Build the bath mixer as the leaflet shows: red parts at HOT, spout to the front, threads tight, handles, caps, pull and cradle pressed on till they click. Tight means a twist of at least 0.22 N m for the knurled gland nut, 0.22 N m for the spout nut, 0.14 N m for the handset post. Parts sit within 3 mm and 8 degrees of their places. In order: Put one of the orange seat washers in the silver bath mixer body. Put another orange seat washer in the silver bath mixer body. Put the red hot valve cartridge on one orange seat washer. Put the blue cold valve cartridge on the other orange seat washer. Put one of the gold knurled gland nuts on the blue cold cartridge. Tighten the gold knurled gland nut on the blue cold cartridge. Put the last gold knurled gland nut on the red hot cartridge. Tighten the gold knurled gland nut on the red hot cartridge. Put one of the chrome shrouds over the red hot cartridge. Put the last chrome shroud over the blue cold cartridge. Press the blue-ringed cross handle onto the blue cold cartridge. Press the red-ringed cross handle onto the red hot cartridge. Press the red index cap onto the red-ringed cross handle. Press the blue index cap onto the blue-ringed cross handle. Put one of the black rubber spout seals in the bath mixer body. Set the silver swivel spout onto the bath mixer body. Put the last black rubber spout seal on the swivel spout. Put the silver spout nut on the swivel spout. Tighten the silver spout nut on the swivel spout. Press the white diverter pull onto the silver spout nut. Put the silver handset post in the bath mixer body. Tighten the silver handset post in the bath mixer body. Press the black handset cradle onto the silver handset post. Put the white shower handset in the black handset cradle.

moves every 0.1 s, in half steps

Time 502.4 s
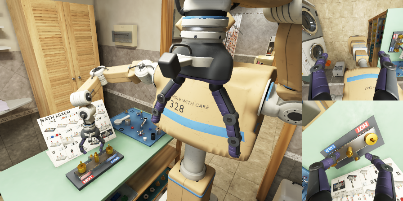C524 R426656432500600500405500469064t500459646i500540647e432566478 L519544314498600498422500562126t500575646i500426647e573489346

R582484575502472498500
R582488577500472498500
R580494575500472498500
R579498573500472498500
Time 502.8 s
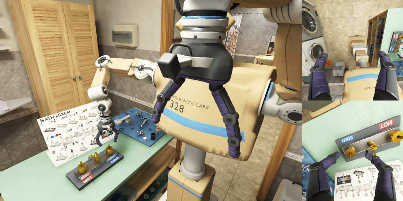C524 R442654448500600500413500450065t500459646i500540647e438554490 L519544314498600498422500562126t500575646i500426647e573489345

R579502571500472498500
R581508571500474498500
R581514573500474498500
R580518575498474498500
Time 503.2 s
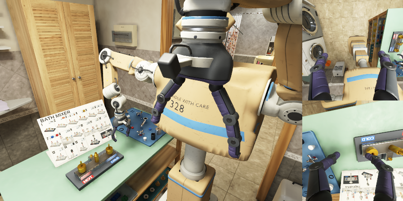C524 R459657463501600501425501434065t500459646i500540647e442544495 L518544314498600498422500562126t500575646i500426647e573489345

R578520575498474500500
R577524573498474500500
R575528571498474500500
R575532573498472500500
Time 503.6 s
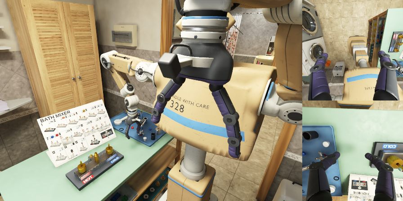C524 R475663479502600500439501421065t500459646i500540647e443547497 L519544314498600498422500562126t500575646i500426647e572489345

R573532572500472502500
R573532570500472502500
R570530564498476502500e525594509
R570530560498478502500e541582519
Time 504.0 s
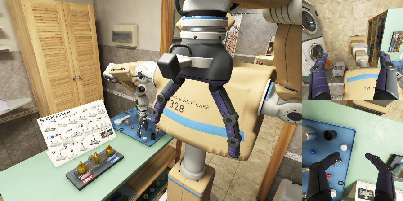C524 R490670494502600500455501411065t500459646i500540647e445566497 L518544314498600498422500562126t500575646i500426647e572489345

R559524551500482502500e540564517
R540516533500486502500
R522508517
hold
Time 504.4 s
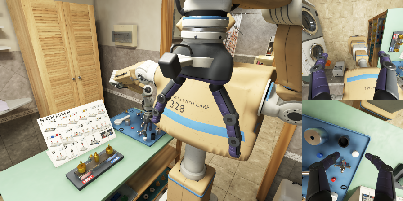C524 R497674500501600500463500407065t500459646i500540647e451576499 L519544314498600498422500562126t500575646i500426647e572490345

hold
hold
hold
hold
B498500500
